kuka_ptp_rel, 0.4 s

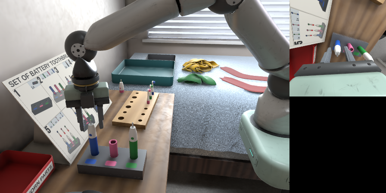R joints -29 42 -15 74 11 65 81, 624 212 133, 0 0 -100, -93 -37 0, 42. Torso joints 469. Base. Camera 386 698 467, 15 -89 -43, -99 -16 -1

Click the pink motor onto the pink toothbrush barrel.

PTP_REL {A1 5.49, A2 -3.50, A3 -0.80, A4 0.94, A5 -0.47, A6 2.61, A7 -6.07}
